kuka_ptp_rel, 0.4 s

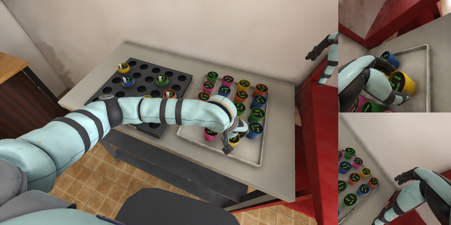R joints 136 77 -127 114 100 -56 79, 505 -244 288, 0 0 -100, 100 0 0, 81, tips 13 -10 103, 18 89 104, 3 89 105. L joints 60 17 -65 102 62 -81 58, 395 -116 56, 0 0 -100, -58 82 0, 44, tips 13 -11 104, 18 -67 105, 3 -67 105. Torso joints 291. Base. Head 15 50. Camera 107 19 550, 56 17 -81, 26 -97 -2

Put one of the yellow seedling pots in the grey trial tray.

L: PTP_REL {A1 3.05, A2 0.83, A3 1.88, A4 2.30, A5 4.51, A6 -3.77, A7 2.42}
L: GRIP(28.7)
